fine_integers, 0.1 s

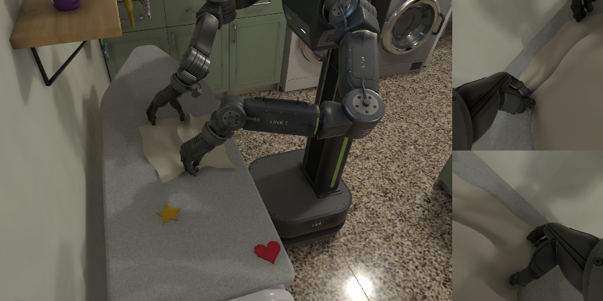R 598 157 891, 1 0 -100, 100 -9 1, 74, tips 13 -5 103, 18 81 104, 4 82 105, -11 78 103, -23 78 90. L 561 374 891, 1 0 -100, -100 9 -1, 0, tips 17 -40 103, 18 -51 105, 4 -34 103, -11 -40 103, -23 -41 92. Camera 656 1025 1563, -20 -70 -69, -96 28 -1
59794,15733,89144,23167,21151,80,7416,1253,-499,10336,1766,8136,10441,363,8219,10466,-1063,7817,10261,-2346,7844,9049,56089,37432,89113,-21124,23152,-169,0,1651,-3954,10318,1808,-5090,10460,401,-3399,10261,-1050,-3971,10257,-2278,-4129,9195

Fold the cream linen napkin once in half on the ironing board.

60318,15746,89142,23169,21153,97,7027,1253,-99,10436,1764,7911,10563,363,8119,10466,-1099,7953,10261,-2305,8029,8968,56117,37451,88957,-21132,23151,-145,0,2017,-7531,7624,1646,-2931,9451,456,-2676,9755,-1050,-3964,10257,-2281,-4191,9200
